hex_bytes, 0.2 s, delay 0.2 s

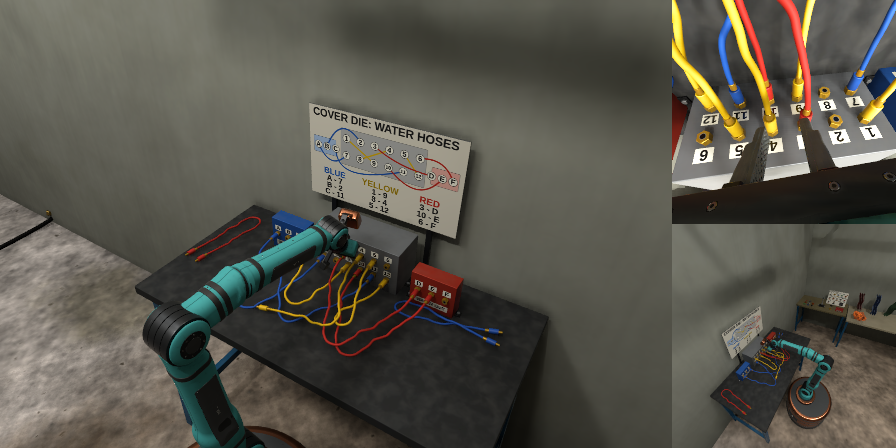R 34 1058 1348, 23 81 54, -92 0 40, 36. Base. Camera 1220, 0 57 82, 100 0 0

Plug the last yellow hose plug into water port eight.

8EE9A57B36477BC5D3AD5800800800
